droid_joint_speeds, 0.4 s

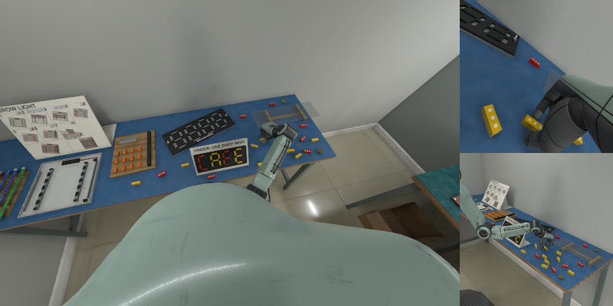R joints 46 24 82 28 -75 -44, 589 -373 22, 6 0 -100, 100 -3 6, 14, tips 19 33 149, 20 80 150, 8 53 90, -13 49 79. Torso joints 635. Base. Camera 95 -18 799, 50 -14 -86, -26 -96 0

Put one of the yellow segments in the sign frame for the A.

[0.00, 0.00, 0.00, 0.00, 0.00, 0.00, 0.93, 0.000, 0.012, 0.000, 0.001, -0.009, -0.002, 0.000, 0.000, 0.000, 0.000, 0.000, 0.000, 0.000, 0.000, 0.000, 0.000]
